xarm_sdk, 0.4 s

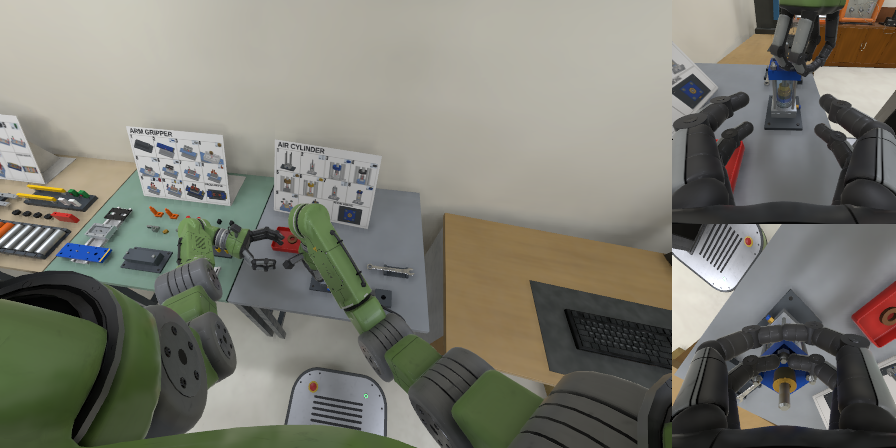R 424 118 149, 0 0 -100, 71 71 0, 0, tips 18 -5 129, 18 4 129, -18 11 131, -18 -13 131. L 461 258 160, 0 -97 -26, -100 0 0, 72, tips 18 44 147, 18 -44 147, -18 -43 147, -18 44 146. Base. Camera 105 13 846, 58 8 -81, 14 -99 0
right.set_servo_cartesian([423.6, 118.3, 148.5, -179.8, 0.1, 135.1])
right.set_gripper_position(0)
right.move_thumb(17.6, -5.4, 128.9)
right.move_index(18.4, 4.2, 129.0)
right.move_middle(-18.4, 11.0, 131.3)
right.move_ring(-18.4, -12.6, 131.2)
left.set_servo_cartesian([460.5, 258.5, 159.8, -180.0, -75.2, -90.0])
left.set_gripper_position(487)
left.move_thumb(18.4, 44.0, 146.6)
left.move_index(18.4, -44.2, 146.7)
left.move_middle(-18.4, -43.4, 146.9)
left.move_ring(-18.4, 44.3, 146.4)
base.move(0.0, 0.0, 0.0)

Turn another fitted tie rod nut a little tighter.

right.set_servo_cartesian([431.6, 123.8, 147.7, -180.0, 0.3, 105.3])
right.move_thumb(18.1, 12.3, 114.3)
right.move_index(18.4, -22.6, 105.0)
right.move_middle(-18.4, -20.8, 103.2)
right.move_ring(-18.4, 19.8, 104.0)
left.set_servo_cartesian([461.2, 258.6, 159.6, -180.0, -75.2, -90.0])
left.set_gripper_position(485)
left.move_thumb(18.4, 43.9, 146.6)
left.move_index(18.4, -44.3, 146.7)
left.move_middle(-18.4, -43.7, 146.9)
left.move_ring(-18.4, 43.9, 147.2)
base.move(0.0, 0.1, 0.0)
